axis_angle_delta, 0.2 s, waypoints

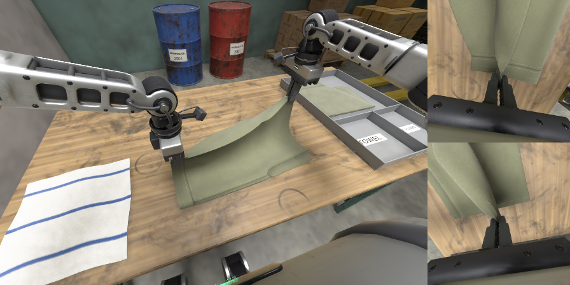R 505 -427 151, 0 0 -100, 100 0 0, 4. L 404 -2 87, 0 0 -100, -100 0 0, 6. Base. Head -17 49. Camera 115 -23 470, 63 -20 -75, -30 -95 0

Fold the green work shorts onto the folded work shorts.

right position: 1.4 0.0 -2.7; rotation: -0.32 -0.93 -0.17 0.3; gripper: 0.1
left position: 0.8 0.1 -1.2; rotation: 0.10 -0.87 0.48 0.1; gripper: 0.7
